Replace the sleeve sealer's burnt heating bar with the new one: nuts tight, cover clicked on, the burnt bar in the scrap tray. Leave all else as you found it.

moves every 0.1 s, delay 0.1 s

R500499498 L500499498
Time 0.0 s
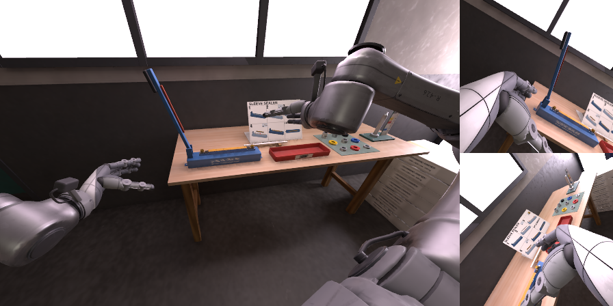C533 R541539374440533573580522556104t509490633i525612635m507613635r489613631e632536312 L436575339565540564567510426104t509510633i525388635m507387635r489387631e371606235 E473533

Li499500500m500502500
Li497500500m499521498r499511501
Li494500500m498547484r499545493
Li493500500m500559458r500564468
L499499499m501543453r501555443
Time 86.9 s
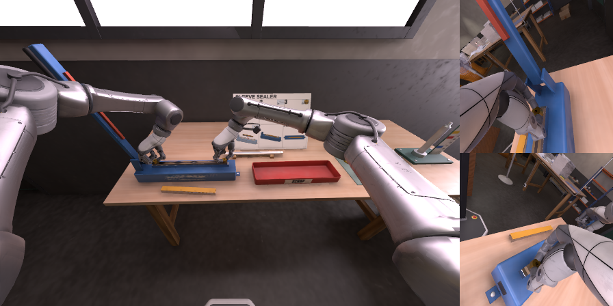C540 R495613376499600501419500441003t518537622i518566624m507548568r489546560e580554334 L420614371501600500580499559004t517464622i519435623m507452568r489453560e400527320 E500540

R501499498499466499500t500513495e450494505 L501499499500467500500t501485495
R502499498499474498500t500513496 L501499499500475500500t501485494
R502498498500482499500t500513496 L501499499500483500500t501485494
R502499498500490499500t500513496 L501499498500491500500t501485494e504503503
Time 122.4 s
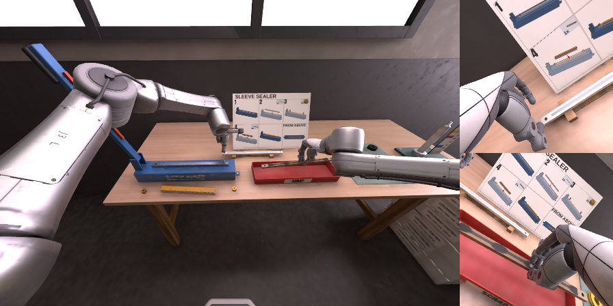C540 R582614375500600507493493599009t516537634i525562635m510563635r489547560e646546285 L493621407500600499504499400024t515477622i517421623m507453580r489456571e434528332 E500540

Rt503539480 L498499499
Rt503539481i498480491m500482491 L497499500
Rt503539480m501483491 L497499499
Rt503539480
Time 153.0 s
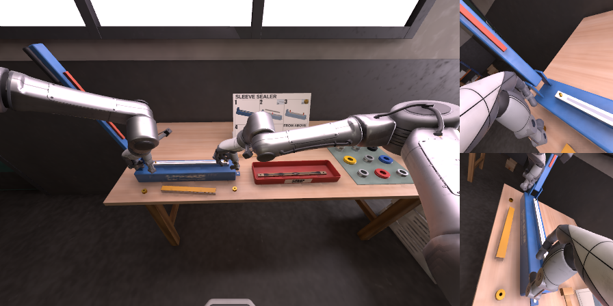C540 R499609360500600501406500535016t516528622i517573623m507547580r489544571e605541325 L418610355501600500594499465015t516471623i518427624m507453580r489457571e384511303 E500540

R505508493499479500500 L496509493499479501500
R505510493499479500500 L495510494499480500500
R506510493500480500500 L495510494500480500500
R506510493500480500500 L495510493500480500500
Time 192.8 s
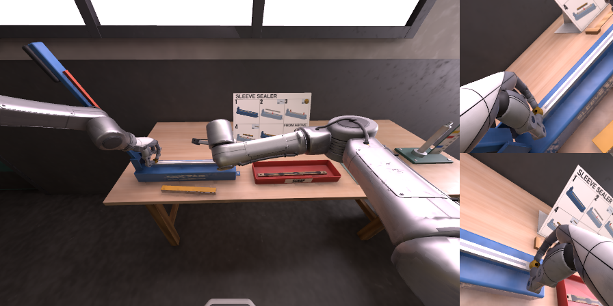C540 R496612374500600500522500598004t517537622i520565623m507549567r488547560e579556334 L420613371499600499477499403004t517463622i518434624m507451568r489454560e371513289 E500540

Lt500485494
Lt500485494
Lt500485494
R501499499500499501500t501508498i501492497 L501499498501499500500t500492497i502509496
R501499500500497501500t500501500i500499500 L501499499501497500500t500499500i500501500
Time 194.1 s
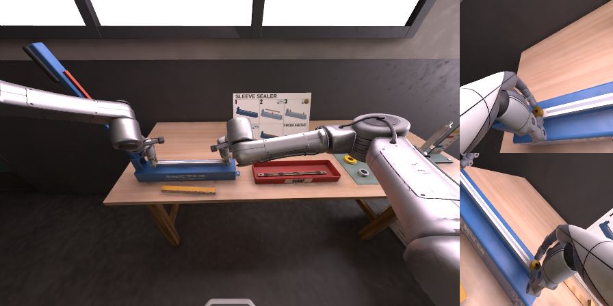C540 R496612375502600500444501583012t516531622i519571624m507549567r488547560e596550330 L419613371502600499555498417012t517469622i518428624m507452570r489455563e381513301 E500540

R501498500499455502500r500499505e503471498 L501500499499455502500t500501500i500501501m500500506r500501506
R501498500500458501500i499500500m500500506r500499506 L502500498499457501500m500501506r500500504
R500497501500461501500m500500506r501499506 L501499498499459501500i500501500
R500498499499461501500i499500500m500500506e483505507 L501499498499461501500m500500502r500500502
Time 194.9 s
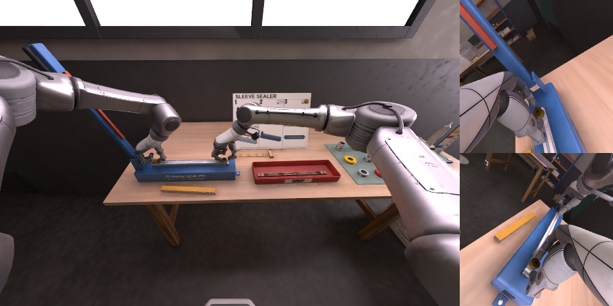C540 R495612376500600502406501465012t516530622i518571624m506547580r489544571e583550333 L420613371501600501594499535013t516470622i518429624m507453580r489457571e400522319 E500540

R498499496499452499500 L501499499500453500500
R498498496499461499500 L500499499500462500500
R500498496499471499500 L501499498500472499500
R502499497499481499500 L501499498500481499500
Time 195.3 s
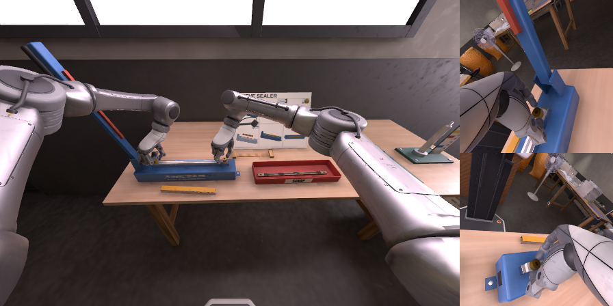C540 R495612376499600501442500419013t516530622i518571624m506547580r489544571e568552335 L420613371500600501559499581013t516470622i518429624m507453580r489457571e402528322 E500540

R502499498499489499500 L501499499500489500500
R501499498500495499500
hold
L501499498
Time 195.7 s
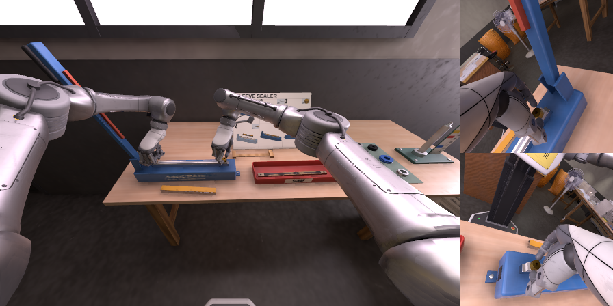C540 R495612375499600500459500409013t516530622i518571624m506547580r489544571e560553336 L420613371500600501542499591013t516470622i518429624m507453580r489457571e402531322 E500540

hold
hold
hold
R501500498
hold
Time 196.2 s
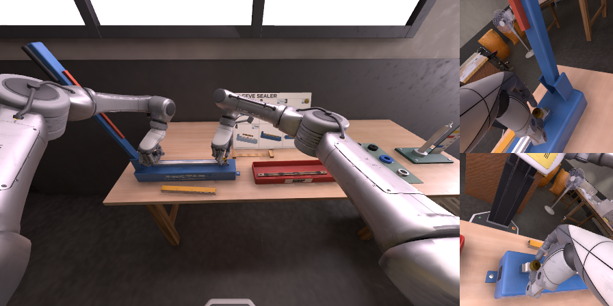C540 R495612375499600500458500409013t516530622i518571624m506547580r489544571e560553336 L420613371500600501542499591013t516470622i518429624m507453580r489457571e401531322 E500540

hold
hold
R501499498500501500500t500503500i500496500 Lt501496500i501504500
Rt501505500i501495500e495496500 L501499499500501500500t501494500i501505500
R502499498500502500500i501495500 L501499499500502500500i501505500
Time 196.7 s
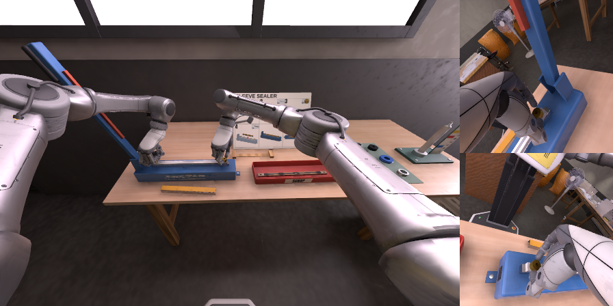C540 R494612375500600500458500409011t517531622i518570624m506547580r489544571e560552336 L420613371501600501543499590010t517468623i518430624m507453580r489457571e401531322 E500540

R501498499t501505500i501494500 L501499499500502500500t500499500i500505500
R501499498500502500500t501505500i500499499 L501499498500502500500i500505500
R501499498500503500500t500505498i500494497 L500499498500503500500t500496499i500503499
R501499498500504500500t501510496i502489494m501500497r500500497 L501499499500504500500t501489497i501508496m500500498r500499498
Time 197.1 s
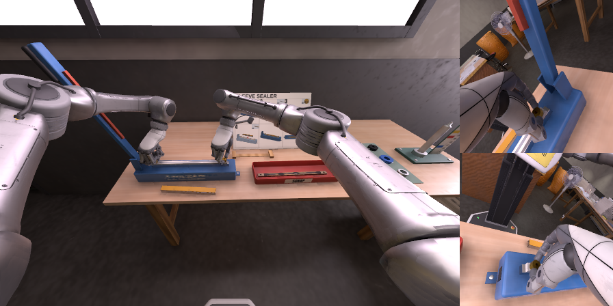C540 R494612375500600500456500410006t517535623i519567625m506547580r489544571e561551336 L420613371501600501545499589007t517467623i518434625m507453580r489457571e401531322 E500540

R501499498500505500500t501515494i503484492 L502498499500505500500t502483494i503512493m500500496r500500497
R501498499500511500500t501515495i503485493m500500496r500500497 L501498498500511500500t502482493i503514492r500500497
R501498499500519500500t501515495m500500497r500500497 L501498498500519500500t502483494i503515492m500500497r500500497e506491501
R502498498501528501500t501515495m500500497r500500497 L501498498501528501500t502483494m500500497r500500497
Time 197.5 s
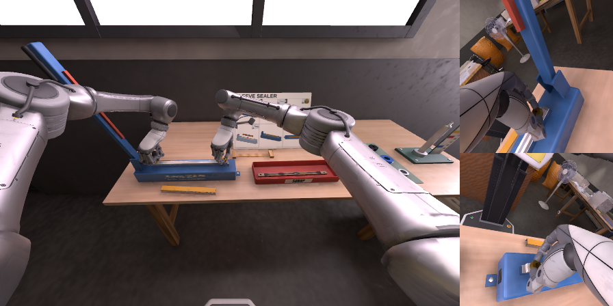C540 R495612375501600500444500417003t517536622i519565623m507547576r489544568e567551335 L420614371501600500557499582004t517464622i519435623m507453576r489457568e402528322 E500540

R502498499501537501500t501515495m500500497r500500497 L500498498501536501500t501484494m500500497r500500497
R502498499501545501500t501515495m500500497r500501497e547492492 L500498498500544500500t502484494m500500497r500500497
R502498499501550501500t501514495m500500497r500501497 L500498498500549500500t502484494m500500497r500499497
R502498499501547501500t501514495m500500497r500501497 L500498498500546500500t502484494m500500497r500499497
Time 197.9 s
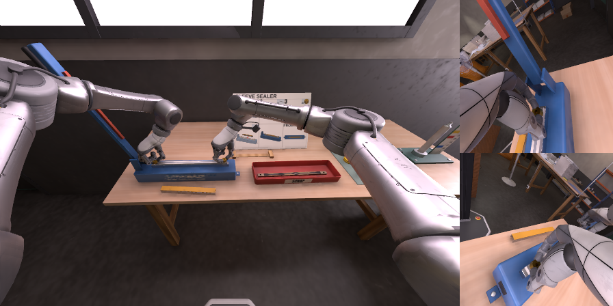C540 R495613375501600501412501453003t517537622i519565623m507547573r489544564e581549334 L420614371501600500589499546003t517464622i520435623m507453573r489457565e401523319 E500540

R502499499501542502500t501514495m500500497r500501497e523468491 L500498498500541500500t502484494m500500497r500499497
R502499499501539502500t501514495m500501497 L500498498501539500500t502484494m500499497r500499498
R502498499501537501500t501514495r500501499 L500498498501536500500t502484494e486488486
R501499498500534501500t501514495m500501499r500501499e508500497 L500498499500534500500t502484494r500498499
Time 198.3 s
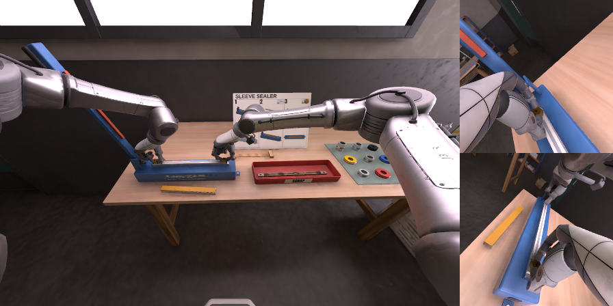C540 R496612375501600500403501523003t517537622i519566623m507547569r489545561e592532329 L420614371501600499597499475004t517464622i520435623m507452569r489455561e393514312 E500540

R501499498500533501500t501514495m500501499e514534499 L500498499500533500500t502484494m500499499
R502499498501538501500t501514494e512547500 L500498499501537500500t502484494
R502499498502547500500t501514494 L500498499501546499500t502484494
R501499498502552500500t501514495 L500498499500551499500t502484494
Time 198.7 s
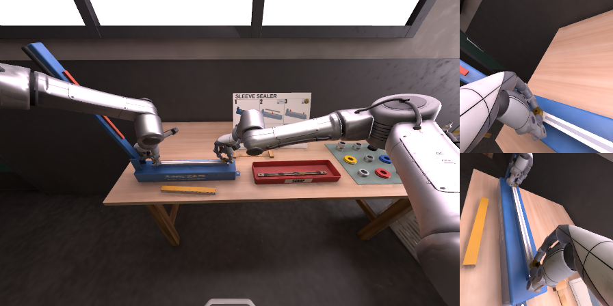C540 R496613374501600499429501571004t518537622i519566623m507549567r489546560e596546329 L419614371500600499570499428004t517464622i520435623m507451568r489453560e383512302 E500540

R500499498501551500500t501514495 L500498498501550499500t502484495i502515493e471502470
R501499499501545500500t501514495 L500498498501544499500t502485495
R501499499501538499500t501514495e468506509 L501498498500537499500t502485495
R501499499501530499500t501514495 L501498499500530498500t501485494
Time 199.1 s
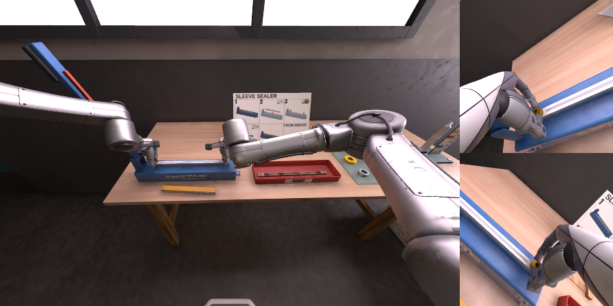C540 R496612374499600500493500600004t517537622i519565623m507549567r489546560e585552333 L420614371499600499507499400004t518462622i519434624m507451568r489453560e374512292 E500540

R502498499500522499500t501514495 L501499499500522498500t501486495
R502498498500515498500t502515494i502486494 L501498499501514499500t501486495
Rt501512495i501488495 Lt501486495
Rt501508497i501493497 Lt501486495
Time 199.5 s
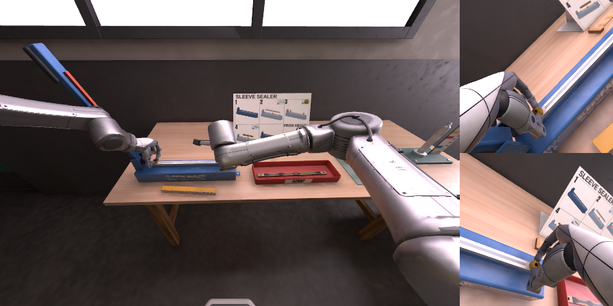C540 R496613374500600500521500598004t517537622i519565623m507549567r489546560e580553334 L420614371499600499478499402004t517463622i519434624m507451568r489453560e371514289 E500540

R502499499500500500500t500506498i500494498 Lt501485494
Rt501507498i502492497 Lt501485494
Rt501509497i501491496 Lt501486494
Rt501508497i501492497 Lt501489496i502513494
R501499499500498500500t500503499i500497499 L501498499500498500500t500496499i500505498
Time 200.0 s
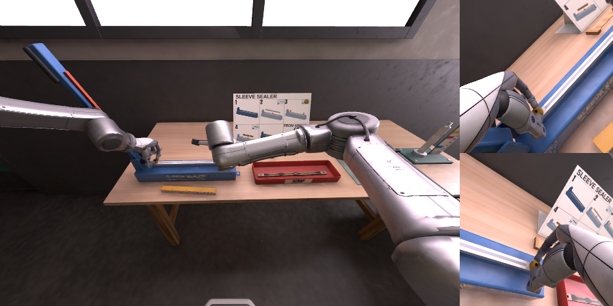C540 R496613374500600500522500598005t517536622i519566624m507549567r489546560e579553334 L420614371499600500478499403004t518463622i519434624m507451568r489453560e371514289 E500540

R501499499500495500500t500499500i500501500 L501498498500495500500t500501500i500499500
R502499499500488500500e509496498 L501499498500489500500e503500504
R502499499500481500500t500499500i500501500 L501499498499481500500t500501500e510495510
R501498499500471500500t500499500i500501500 L501499498499471500500i500500499
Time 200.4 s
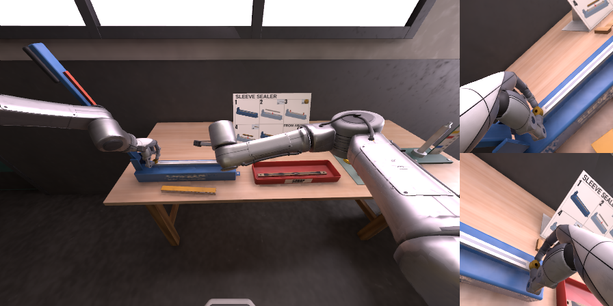C540 R496613374501600500505500600007t517534622i518567624m507549567r489546560e583552334 L420614371500600499494499400007t517464622i519432624m507451568r489453560e372513290 E500540

R501498500500461501500t500497500i500503500 L502499498500461501500t500503500i500498500
R501499500500452501500t499496500i499504500e533493490 L502499499500452501500t499506499i499496499m500501504r500501503
R501499499499448501500 L502498499500448501500i499495499m500502507r500501506
R501499499500450501500i500502500m500499505r500498504 L502499499500451502500t499503500i499498500m500502508
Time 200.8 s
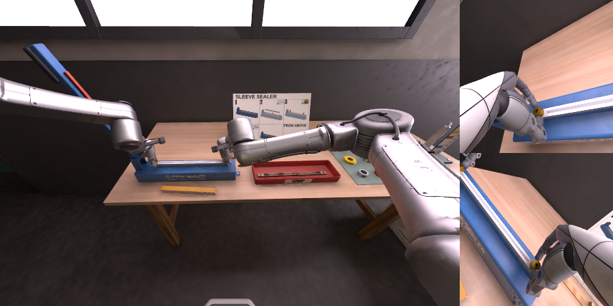C540 R496613375502600500443501582013t516531622i518571624m507549567r489546560e595548330 L419614371502600499557498418013t516469622i518428623m507452571r489454563e381512301 E500540

R500499500500455502500m500498508r500499506e506472496 L501500498500455502500i500501500m500501508r500501506e534505531
R500498500499458502500m500498508r500499506 L502499499499458501500r500502505
R500496500499461501500m500500506r500499506 L502498499499461501500i500501500m500499504r500502504
R499496499500463501500i500498499m500500504r500499505e489507505 L502498498499463501500
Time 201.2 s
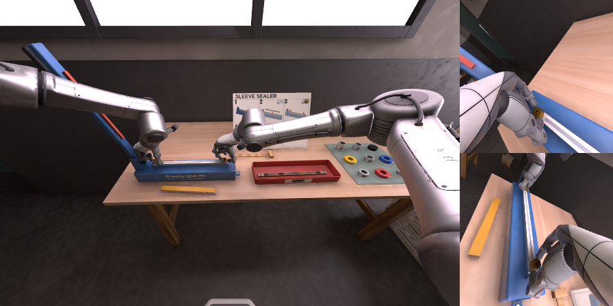C540 R496613375502600500408501538014t516530622i517574624m507547575r489545566e595538329 L419614371502600500592498461013t516470622i518429624m507454579r489456569e390513309 E500540

R499497498500463501500e489532507 L501499498499462501500r500500501
R500499498499457500500m500500502 L501500499499457500500r500500501
R500500499499450500500m500500502r500500501 L502500500499451500500
R499499498499447500500 L501500500499448500500e518523517
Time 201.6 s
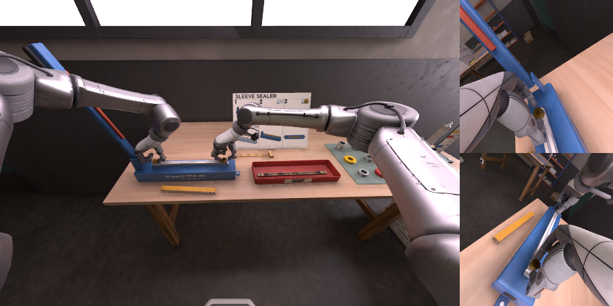C540 R495612376500600501402501478013t516530622i518572623m507547579r489544570e590546332 L419613371501600501598499522013t516470622i518428624m507453580r489456571e398518317 E500540

R499499498499448499500 L501500499500449500500
R499499497500455499500r500500501 L501499498500456500500
R499499496500464499500 L501499498500465499500
R501498497500475498500e460498503 L501498499500475499500
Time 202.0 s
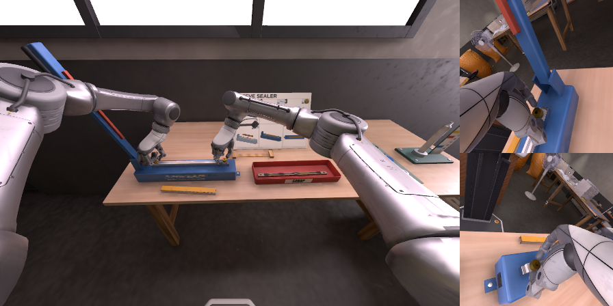C540 R495612375498600501440499420013t516530622i518572623m507547580r489544571e571553335 L420614370500600501560499580013t516470622i518428624m507453580r489456571e403527321 E500540

R502498498500484498500 L501499499500484500500
R502499499500491498500 L501499499500492500500
R502499499
hold
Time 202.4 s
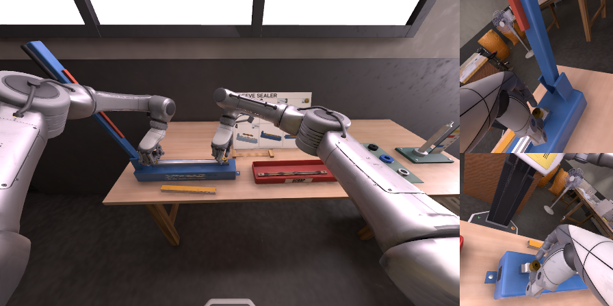C540 R494612375499600500458500409013t516530622i518572623m507547580r489544571e560552336 L420613371500600501542499591013t516470622i518428624m507453580r489456571e402530322 E500540

L501499499500500500500
hold
Rt500501500 Lt500499500i500501500
Rt501504500i501496500 Lt501495500i501505500
R501500498500501500500t501505500 L502499498500501500500
R501500498500502500500t501505500i501495500 L502499498500502500500t501495500i501505500
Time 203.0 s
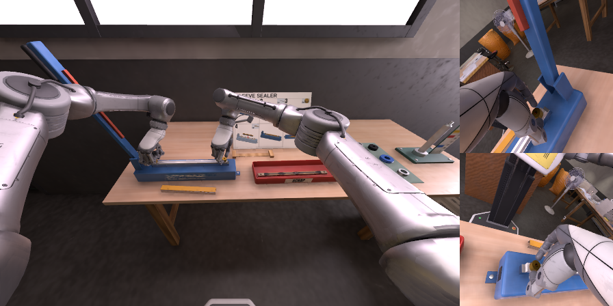C540 R494612375500600500458500409010t517532622i518570623m507547580r489544571e560552336 L420613371501600501542499591010t517468622i518431624m507453580r489456571e402530322 E500540

R501499499500502500500t501505500i500495500 L501499499500502500500t500499500i500505500
R501499499500502500500t500499500 L501498498500502500500i500505500
R501499499500503500500t500504499i500496498r500500499 L501499498500502500500t500495498i500504498
R501499498500503500500t501510496i502490495m500500497r500500497 L501499499500503500500t501488496i502509495m500500497r500500497
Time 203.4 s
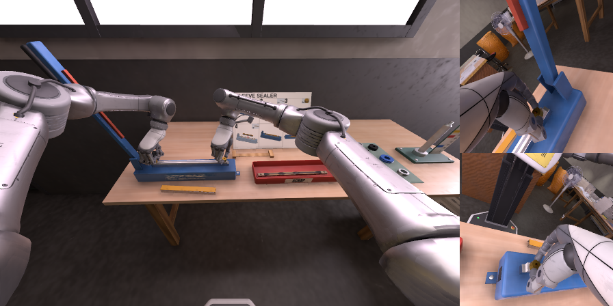C540 R494612375500600500455500411006t517534622i518567624m507547580r489544571e561552336 L420613371501600500545499589007t517467623i518435625m507453580r489456571e402530322 E500540

R502499499501504501500t502517494i503486492 L501499499500505500500t502482494i503514492
R502499499501510501500t501515494m500500496r500500497 L501498498500510500500t502483494m500500496r500500497
R502498498500517500500t501515495i502486493m500500497r500500497 L501498498501517500500t501484495i502515493m500500497r500500497
R502498498500526500500t501514495m500500497r500500497e527499498 L501498498501526500500t501484495m500500497r500500497e504488500
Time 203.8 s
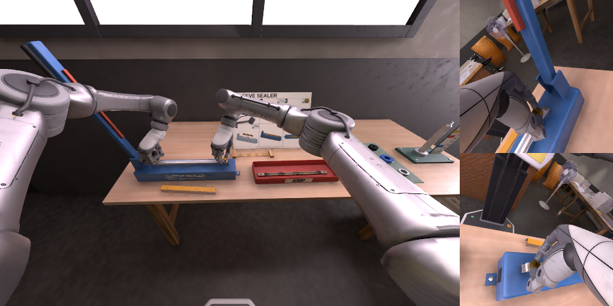C540 R495612375500600501445501417003t517537621i519566623m507547576r489544568e566552335 L420613371501600500555499583004t517464622i519435623m507453576r489456568e402528322 E500540

R502498499500535501500t501514495m500500497r500500497 L501498498500535501500t501484495m500500497r500500497
R502498499501544501500t501514495m500500497r500501497e545494493 L501498498500543501500t501484494m500500497r500499497
R502499499501550501500t501514495m500500497r500501497 L500498498500549500500t501484494m500500497r500499497
R502498498501549501500t501514495m500500497r500501497e541481489 L500498498500548500500t501485494m500500497r500499497
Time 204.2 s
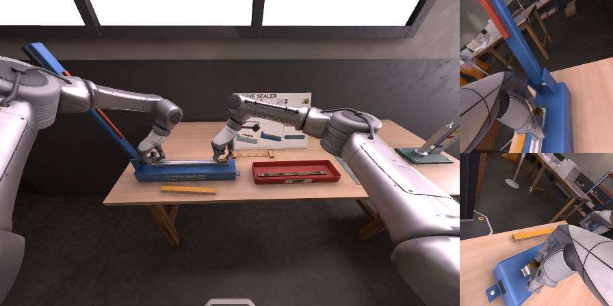C540 R495613375501600501413501450003t517537622i519566623m507547573r489544565e580551334 L420614371501600500587499549004t517464622i518435624m507453573r489456565e402522320 E500540

R502498499501544501500t501514495m500500497r500501497e526468491 L500498498500543500500t501484494m500500497r500499497
R502499499501541502500t501514495m500501497 L500498498501540500500t501485494m500500497
R502498498501538502500t501514495r500501498 L500499498501538500500t501485494m500499498r500499498
R501499497500536501500t501514495m500501499e511502496 L500498499500536500500t501485494m500499498r500499499
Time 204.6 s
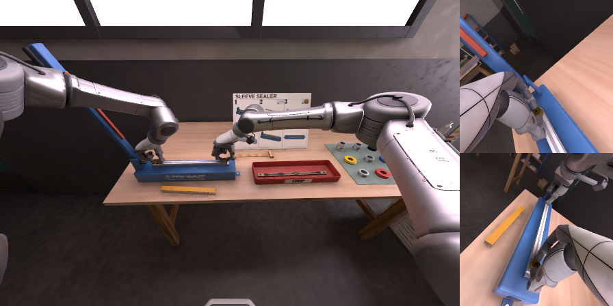C540 R496613375502600500403502522003t517537622i519566623m507547569r489546561e594536330 L420614371501600500597499477004t517464622i518435624m507452569r489455561e394514312 E500540

R501499497500535501500t501514495m500501499e513536498 L500498499500535500500t501485494
R501499498501541501500t501514495e508549500 L500498499501540500500t501485494
R501499498502550501500t501514495 L500498499501549499500t501485494e471495472
R500498498502552500500t501514495 L500498498501552499500t501485495
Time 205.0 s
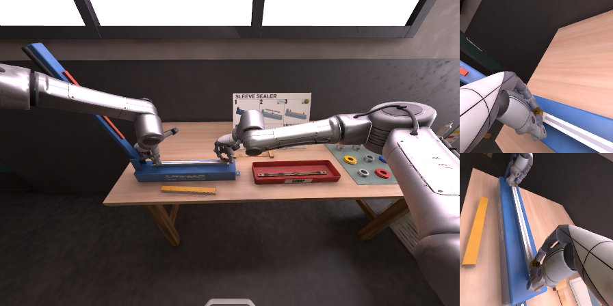C540 R496612375501600499431501572004t518537622i518566623m507548568r489546560e596550329 L419613371500600499568499427004t517464622i518435624m507451568r489454560e383511302 E500540

R500499498501550500500t501514495 L500499498500549499500t501485495i503515492
R500499498501544500500t501514495e468509510 L500499498500543499500t501485495
R501499499501538499500t501514495 L500498498500537499500t500485495
R501499499501530499500t500514495e470497508 L501498498501530499500t500486495
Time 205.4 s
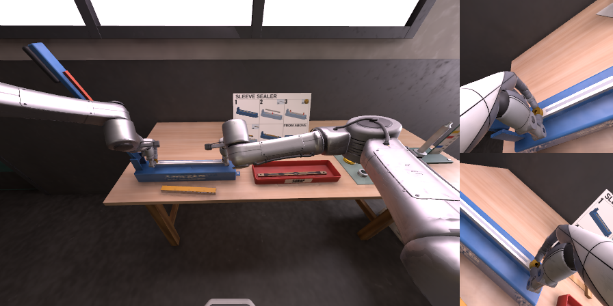C540 R496613374500600499487501599004t517537622i519565623m507549568r489546560e588554332 L420614371499600498512498401004t517463622i518435624m507451567r489454560e375512293 E500540

R501499499501522499500t500514495 L501499499501522498500t500486495e487513491
R501498499500514499500t500515494 L501498499501513498500t500486495
R501498499500506499500t500515494 Lt500486495
Rt500515494 Lt500486495
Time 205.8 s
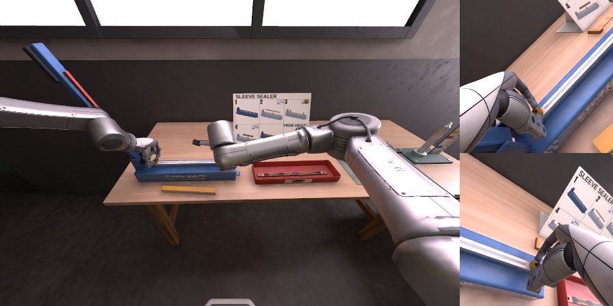C540 R496613374500600500522500598004t517537622i519565623m507549568r489546560e579554334 L420614372499600500477499403004t517463622i518434624m507451567r489454560e370515288 E500540

Rt500515494 Lt500486495i503516492
Rt500515495 Lt500486494
Rt500515495 Lt500486494
Rt500510496i502490496 Lt500490496i502512494
R501499499500498500500t500503499i501497499 L501498498500498500500t500497500i501504499
